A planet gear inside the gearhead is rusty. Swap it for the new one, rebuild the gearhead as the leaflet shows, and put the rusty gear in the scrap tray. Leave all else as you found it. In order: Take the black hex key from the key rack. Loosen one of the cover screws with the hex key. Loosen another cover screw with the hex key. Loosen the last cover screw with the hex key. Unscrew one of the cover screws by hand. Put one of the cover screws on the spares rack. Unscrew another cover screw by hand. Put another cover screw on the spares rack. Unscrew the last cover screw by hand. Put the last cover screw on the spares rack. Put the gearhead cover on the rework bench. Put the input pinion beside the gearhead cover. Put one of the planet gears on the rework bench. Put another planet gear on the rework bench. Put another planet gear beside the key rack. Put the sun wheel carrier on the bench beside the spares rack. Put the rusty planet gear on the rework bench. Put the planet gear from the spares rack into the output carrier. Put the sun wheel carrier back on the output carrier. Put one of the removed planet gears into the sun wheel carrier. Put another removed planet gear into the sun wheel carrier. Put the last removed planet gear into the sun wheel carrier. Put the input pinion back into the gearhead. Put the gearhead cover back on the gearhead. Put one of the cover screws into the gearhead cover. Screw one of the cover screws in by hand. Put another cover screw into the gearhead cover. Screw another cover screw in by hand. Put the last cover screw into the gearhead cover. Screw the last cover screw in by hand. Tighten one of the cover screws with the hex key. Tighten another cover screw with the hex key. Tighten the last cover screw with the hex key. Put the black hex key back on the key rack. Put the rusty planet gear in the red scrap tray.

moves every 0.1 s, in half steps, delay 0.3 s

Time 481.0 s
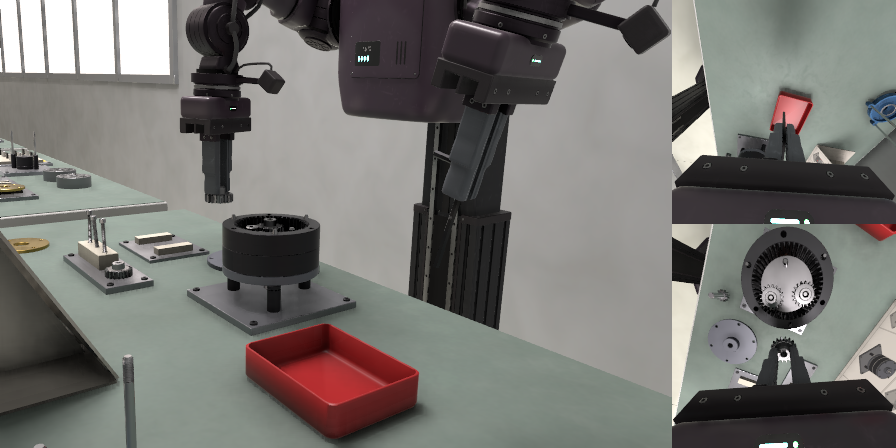C513 R458538458499600500465500406016e433441523 L526521370480597517434500425005e597447405

R471566518
R485570510
R492570506499500498500
R494562505
R498550504
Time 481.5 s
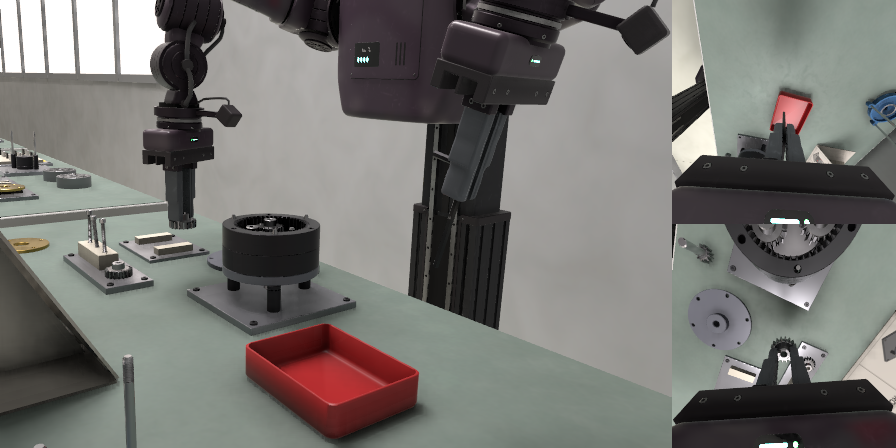C513 R444549465500600500465500406016e428447529 L526521370481597517434500425005e597447405

R501536504
R501524502
R502514503e504506486
hold
R500500503
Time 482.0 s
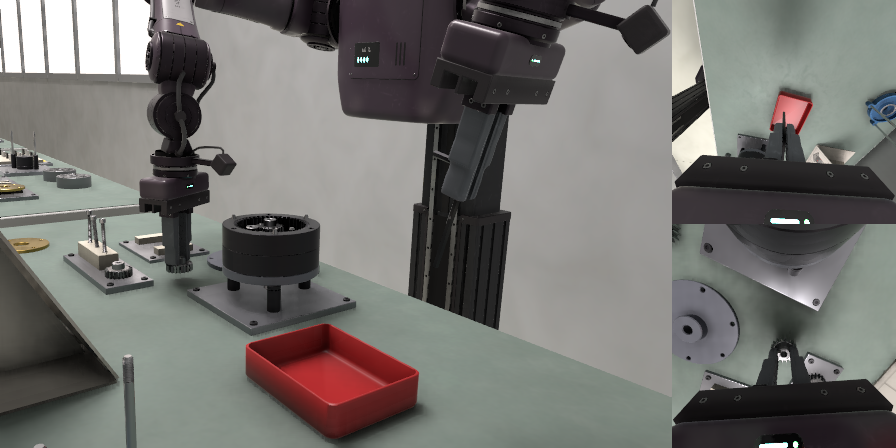C513 R443566466500600500465500406016e427456527 L526521370481597517434500425005e597447405

hold
hold
hold
R501500502
R501502502
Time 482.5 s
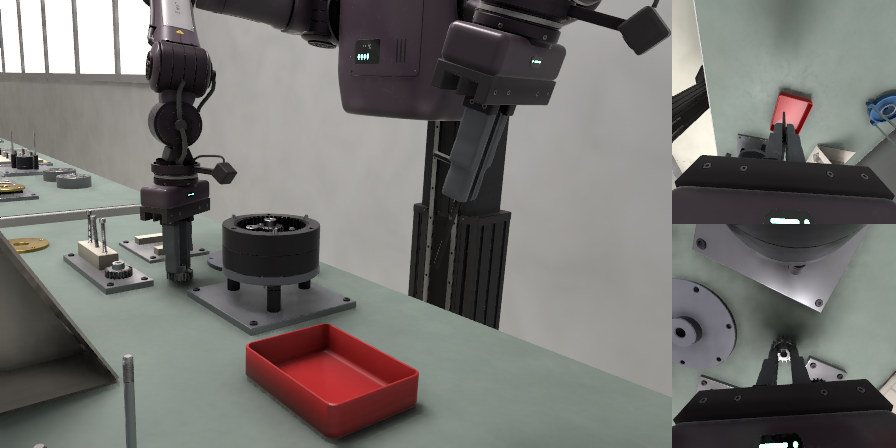C513 R443569466500600500465500406016e427457526 L526521370481597517434500425005e597446405

R500502503
R500502503
R501502504
R502502503
R501502502
R500498503
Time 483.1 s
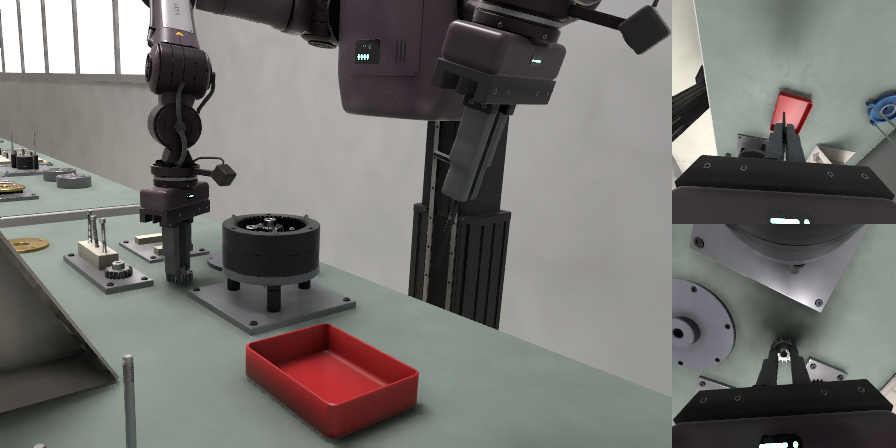C513 R443570466500600500465500406016e427458525 L526521370481597517434500425005e597446405

hold
hold
hold
hold
hold
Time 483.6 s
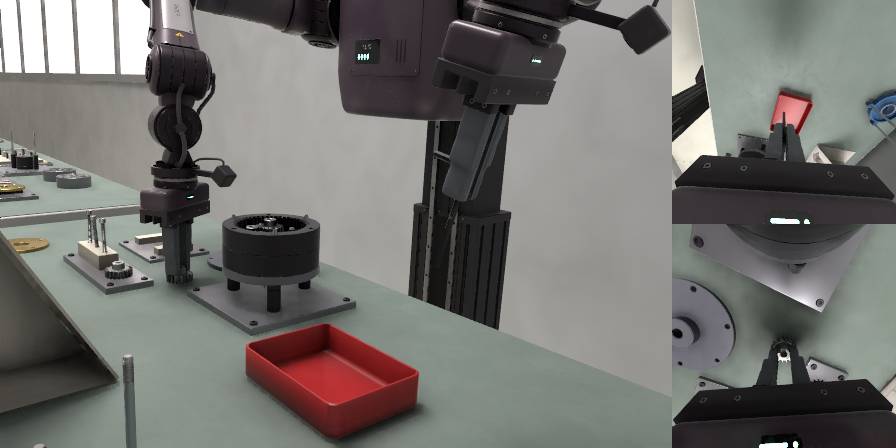C513 R443570466500600500465500406016e427458525 L526521370481597517434500425005e597446405

R502498503500500500515
R502498503500500500507
hold
hold
hold
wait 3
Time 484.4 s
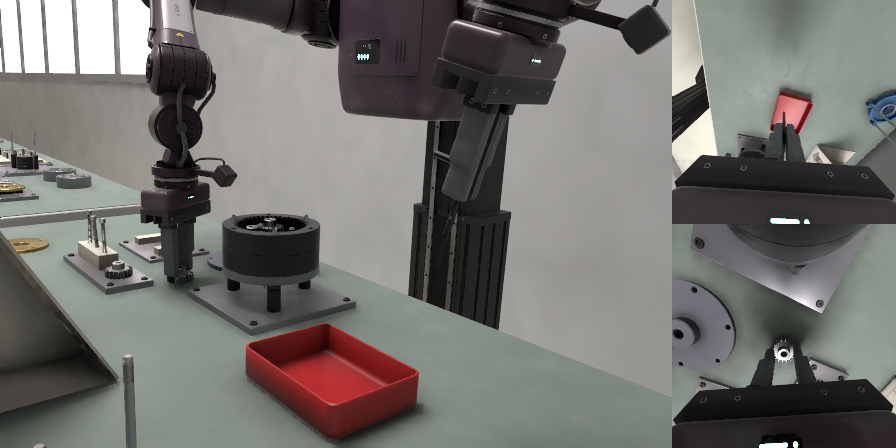C513 R443570466500600500465500406023e427458525 L526521370481597517434500425005e597446405

R500490503
R501478502
R503462500500494500500
R507450497500486500500
R512438493500476500500
R517434492500470500500
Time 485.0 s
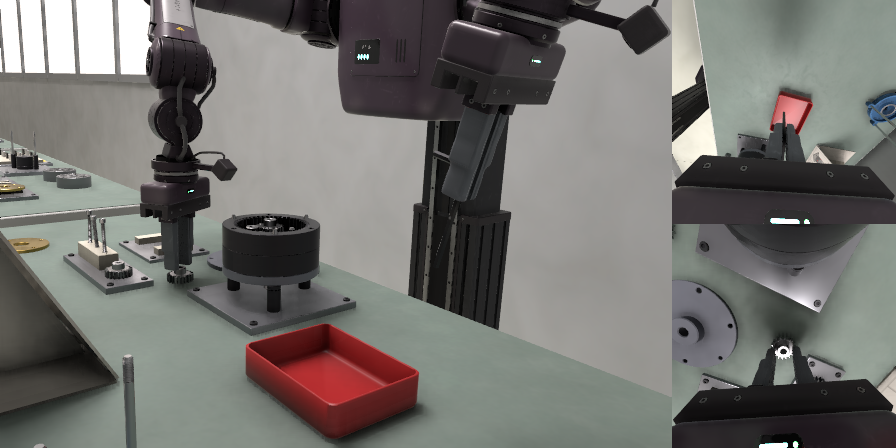C513 R443567466500600500466500406023e427456526 L526521370481597517434500425005e597446405

R520432489500468500500
R518432488500468500500e518454491
R518432491500466500500
R520436489500466500500
R531456481500468500500
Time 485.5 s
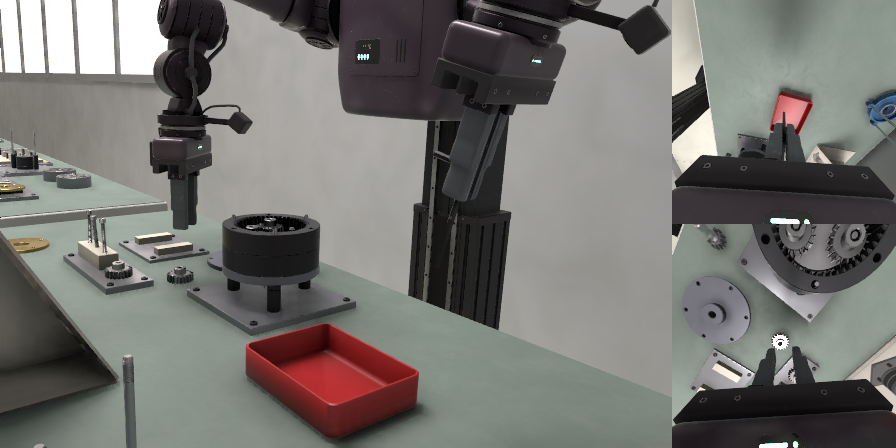C513 R447550462500600500490500400023e429446527 L526521370481597517434500425005e597446405

R540478470500468500500
R545492467500466500500
R547494465500466500500
R547496465500468500500
R547496465500468500500e539494453
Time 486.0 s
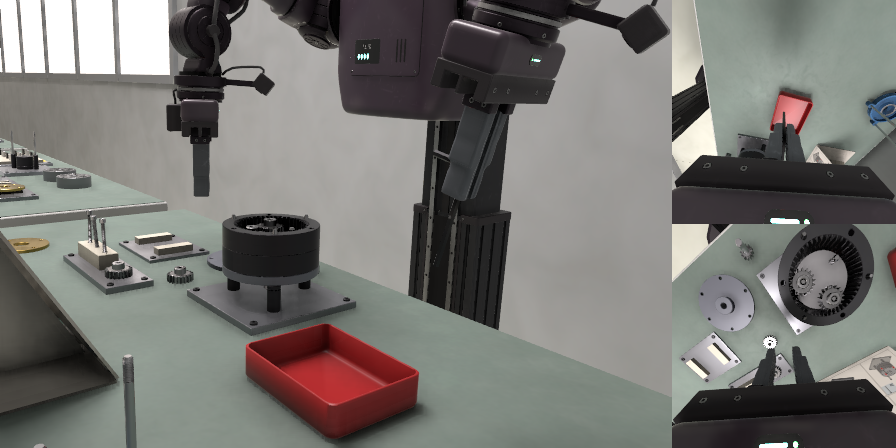C513 R455538456500600500522500402023e434437523 L526521370481597517434500425005e597446405

R548496467500468500500
R548496467498468501500
R545498469499470498500
R537502473499474498500
R522514485500484500500
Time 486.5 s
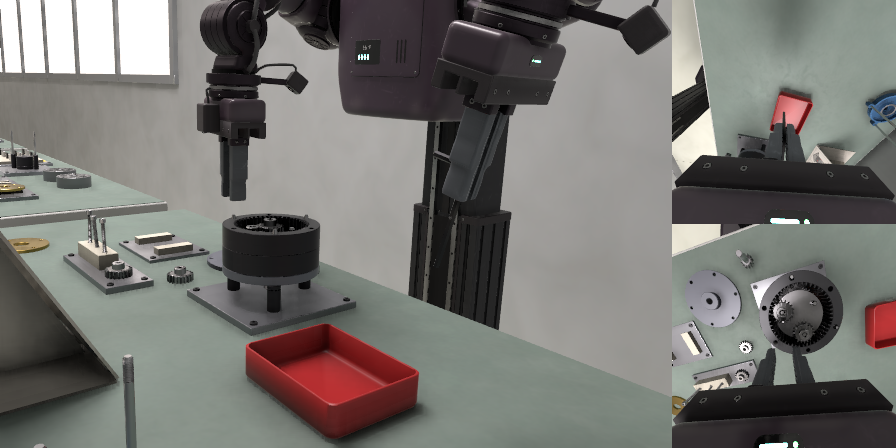C513 R468537446500600500551501414023e444435511 L526521370481597517434500425005e597446405

R507526499
R500526503
R498516504
R500506503
hold
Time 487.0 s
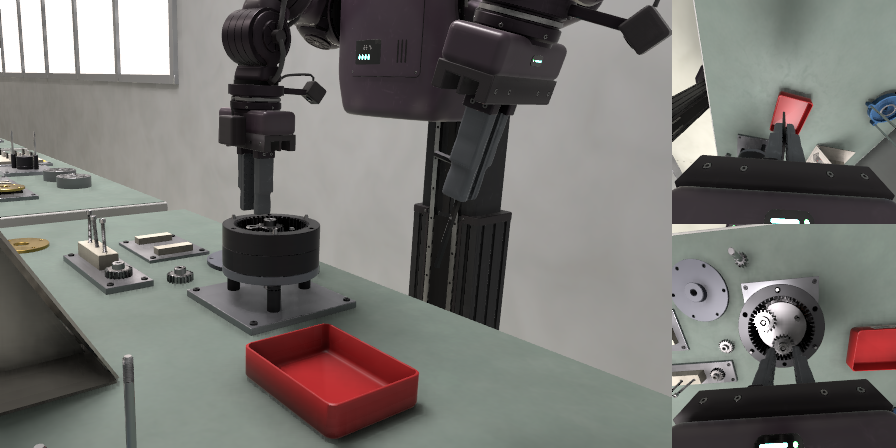C513 R475540441500600501564501423023e450437504 L526521370480597517434500425005e597446405

hold
R501500504
hold
R501502507
R501504507
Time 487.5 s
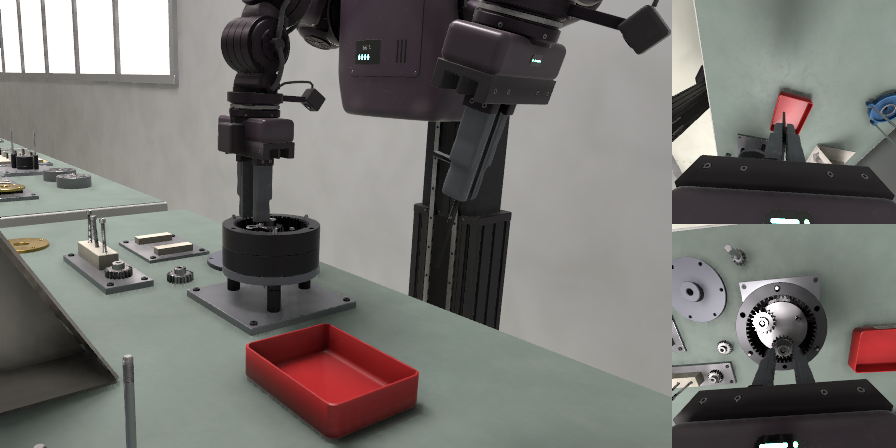C513 R475543441500600500564500423023e450439503 L526521370481597517434500425005e597446405

R502506506
R502506503
R501508504
R500508503
R500508503
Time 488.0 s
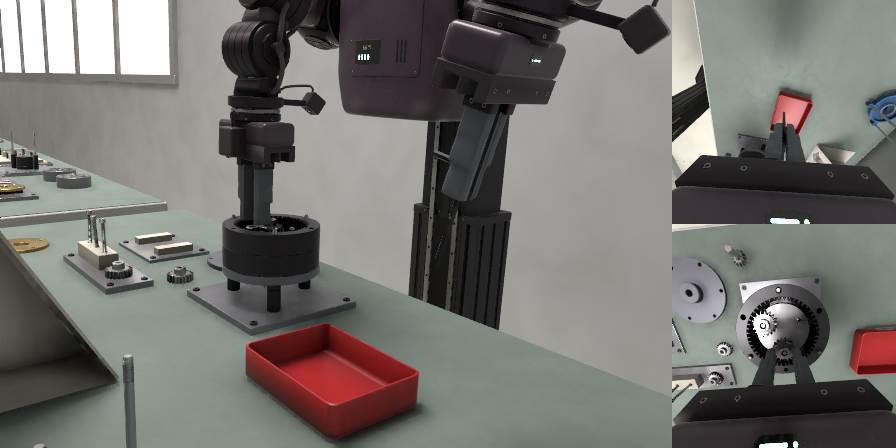C513 R475544441500600500564500423023e449439504 L526521370481597517434500425005e597446405

R501508504
R501508504
R500506503
R500502503
hold
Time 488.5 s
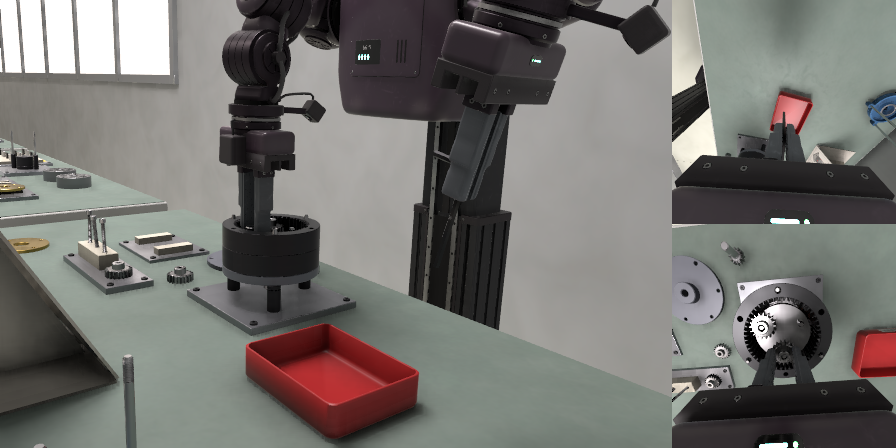C513 R475547441500600500564500423023e449441503 L526521370481597517434500425005e597446405

hold
R500498503500500500477
hold
hold
hold
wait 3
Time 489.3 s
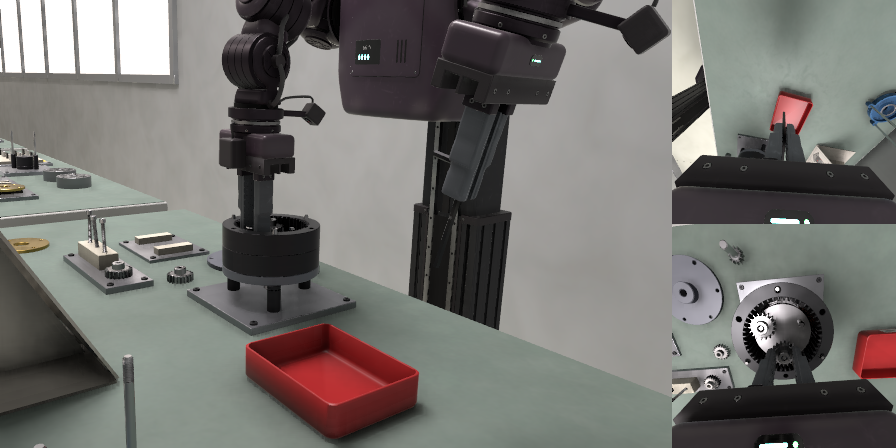C513 R475548441500600501564501423023e449442503 L526521370481597517434500425005e597446405

hold
R501498504
R501494504
R500492503
R500490503
R500490503
R501488504
R501488504
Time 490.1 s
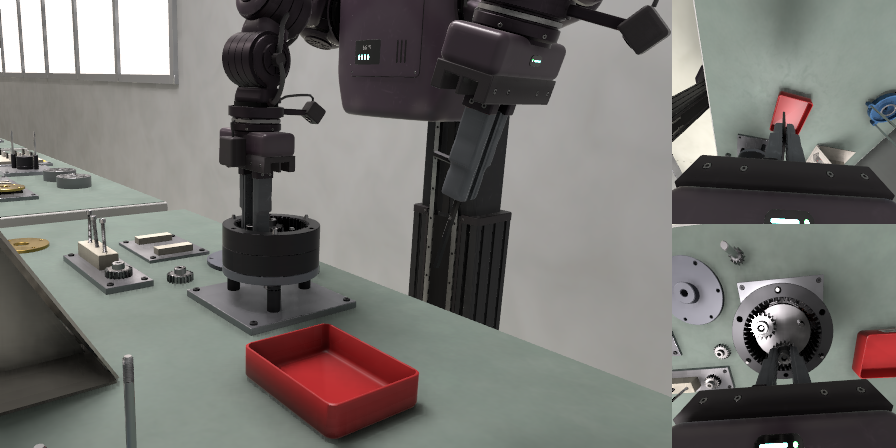C513 R475547441500600501564501423017e449441503 L526521370481597517434500425005e597446405

R500486503
R500486503
R501486504
R501486504
R500486503
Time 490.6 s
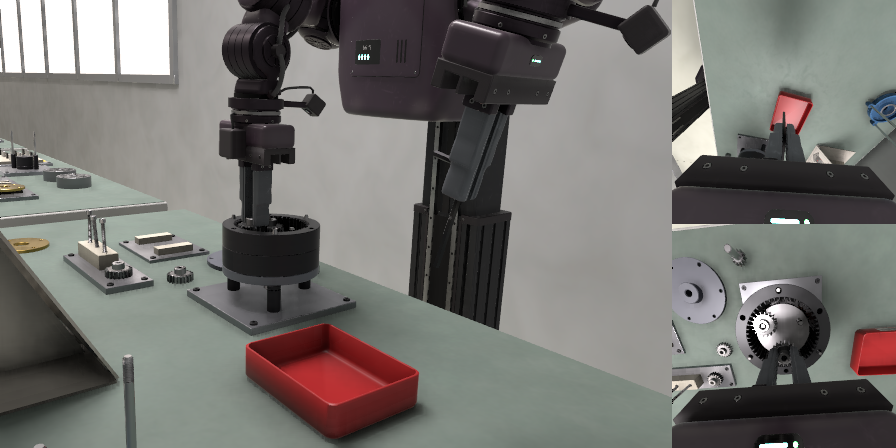C513 R475544441500600501564501423017e449440504 L526521370481597517434500425005e597446405

R500488503
R500488503
R501488504e506490501
R501488504
R501490504
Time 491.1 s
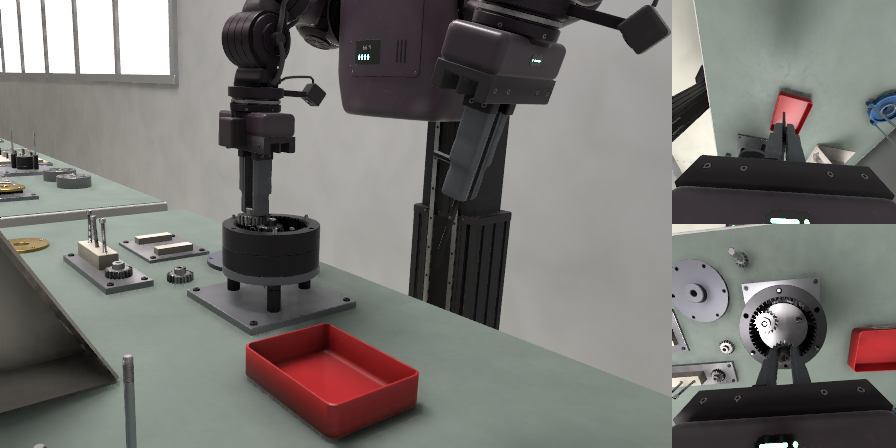C513 R475541441500600501564500423017e449438504 L526521370481597517434500425005e597446405

hold
hold
R500498503
hold
R493498508
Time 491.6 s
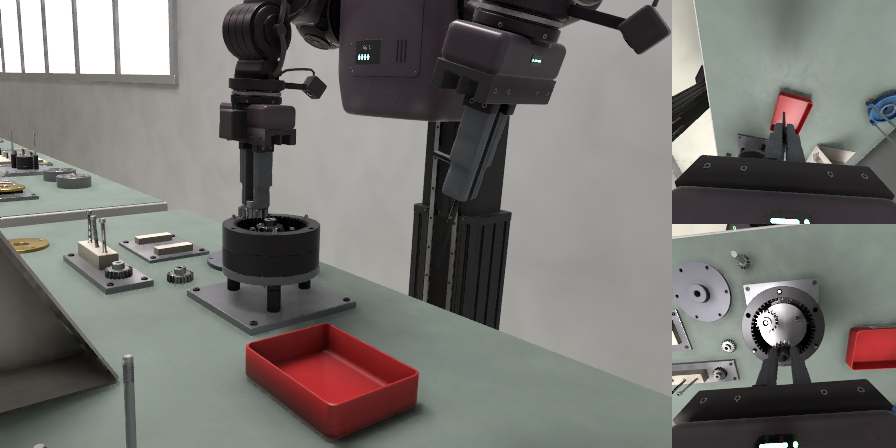C513 R475539442500600501564500423017e450436505 L526521370481597517434500425005e597446405

R481496521
R463494534
R448494547
R438494554
R437492556
R440496556e470488549
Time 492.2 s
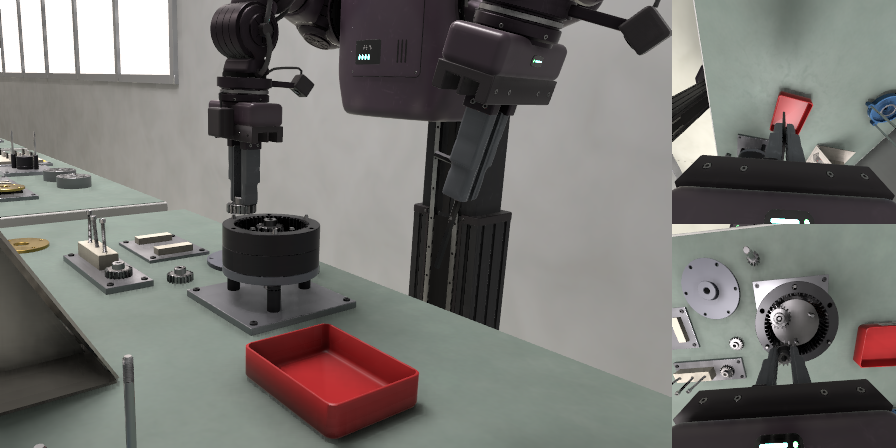C513 R470538445500600501564501423017e446435509 L526521370480597517434500425005e597446405

R441502555
R443512553
R444526555
R445532557
R447534555e472526545
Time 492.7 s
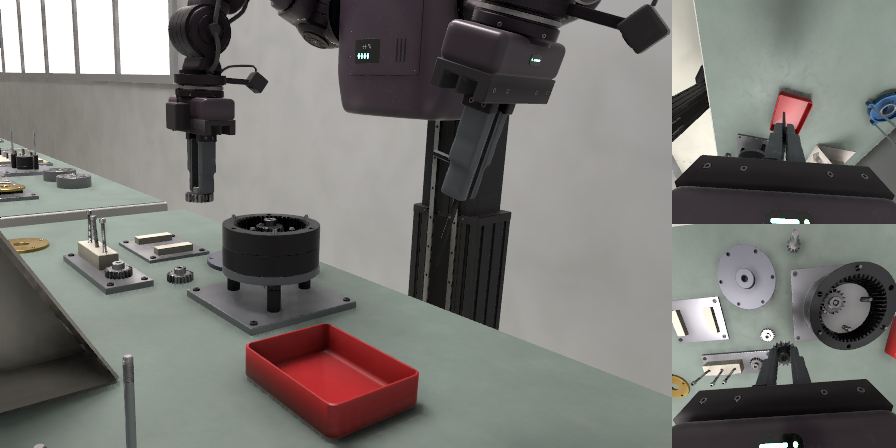C513 R452538461500600500564500423017e436432524 L526521370481597517434500425005e597446405

R453540547e467546542
R466554537e468560528
R477566526498502501500
R484572518
R490564510e486552496
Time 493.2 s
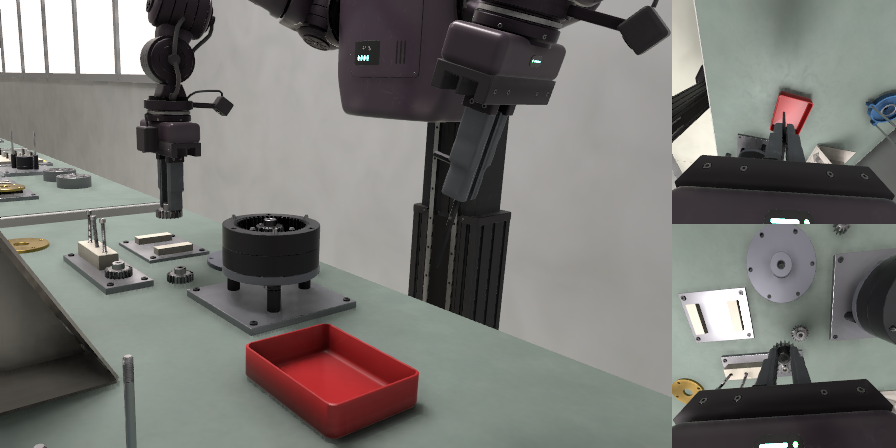C513 R438549474500600500564500423017e428439537 L526521370481597517434500425005e597447405

R497550505
R498536504
R500526503
R501516504
hold
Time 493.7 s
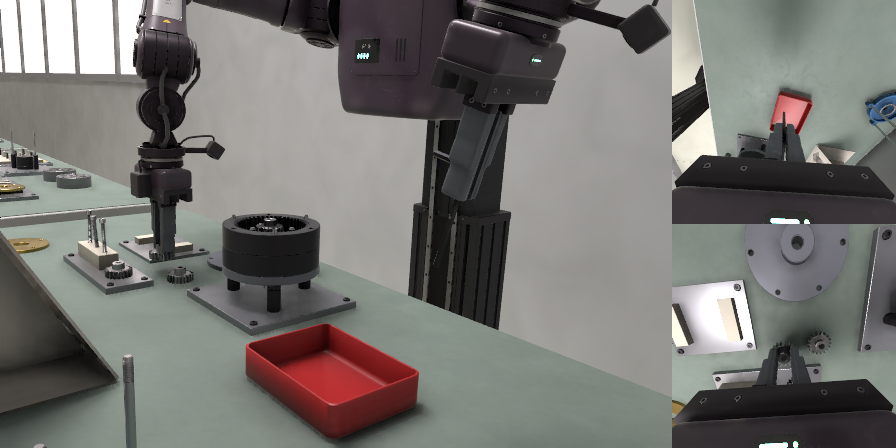C513 R434566477500600500563500423017e423453537 L526521370481597517434500425005e597446405

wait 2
R501498502
R501500502
R501502502
R500502503
R500502503
R500504503
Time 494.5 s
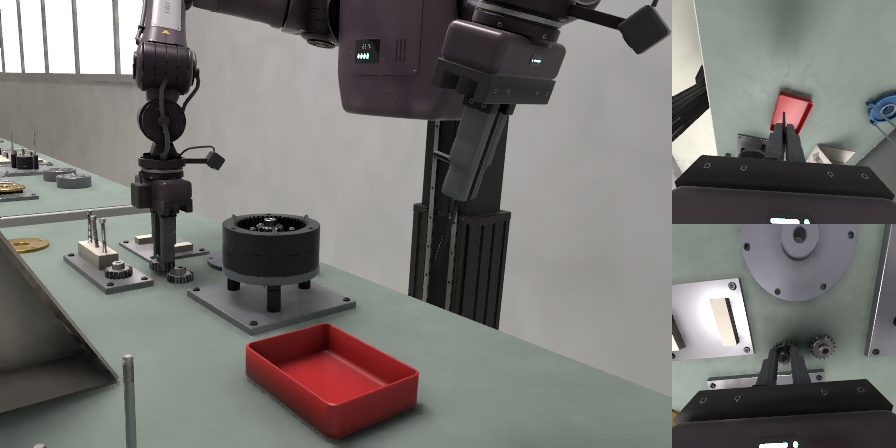C513 R434569477500600500563500423017e423455536 L526521370481597517434500425005e597446405

R501504504
R501502504
R500498503
hold
hold
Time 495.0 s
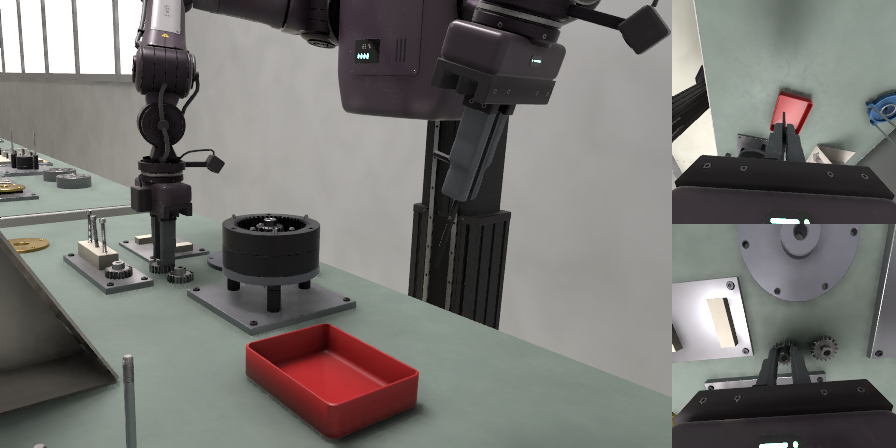C513 R434570477500600500563500423017e423456536 L526521370481597517434500425005e597446405

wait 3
R501498502500500500515
R501498502499498498506
hold
R501500504500500500500
hold
hold
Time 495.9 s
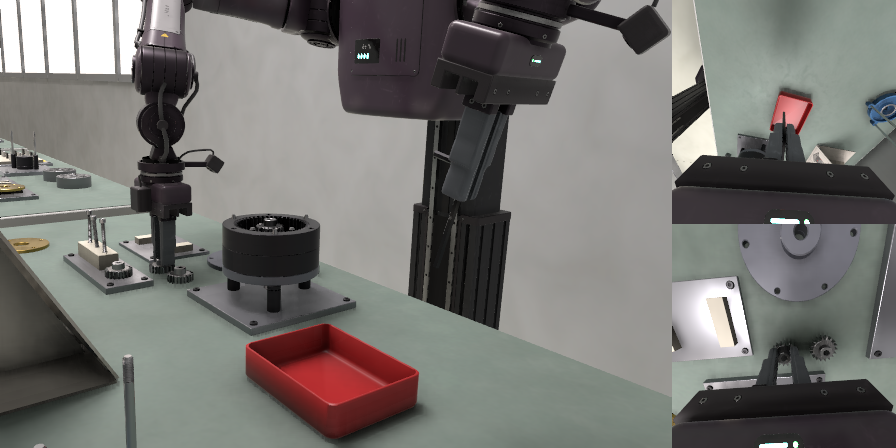C513 R434570477500600500564499423017e423456536 L526521370481597517434500425005e597446405

R500498503
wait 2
R500490503
R502478503
R506464501500496500500
R510452497500492500500
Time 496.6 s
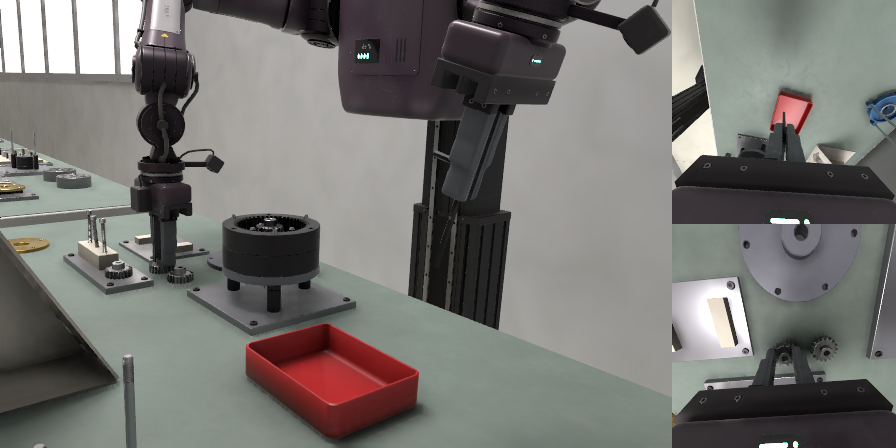C513 R434570477500600500564500423023e423456536 L526521370481597517434500425005e597446405

R521442491500482500500
R530436483500470500500
R535434483500466500500
R536434481500466500500
R536436484500466500500e521456481
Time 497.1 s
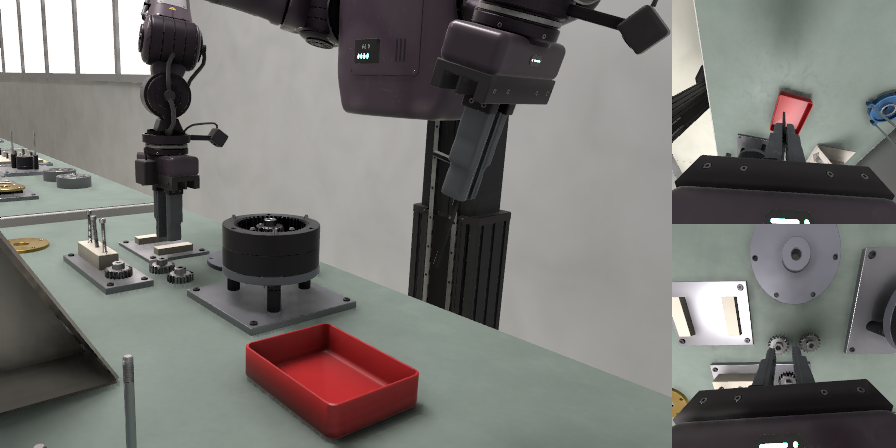C513 R437558475500600500572500430023e424450538 L526521370481597517434500425005e597446405

R536438481500466500500
R544454478500468500500
R551472474500466500500
R557486472500466500500
R562492468500466500500
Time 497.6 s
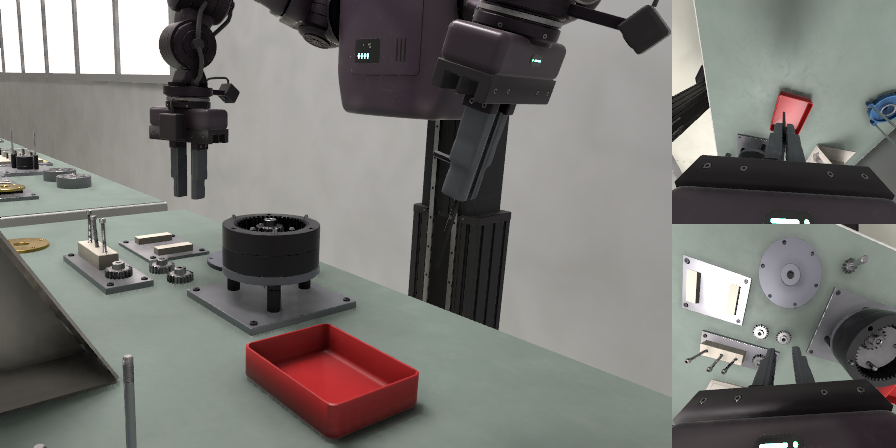C513 R447541469500600499590500457023e429438534 L526521370481597517434500425005e597446405

R562494468500466500500
R560496470500468500500
R559496471500468500500
R559496471499466498500
R557498472499468498500
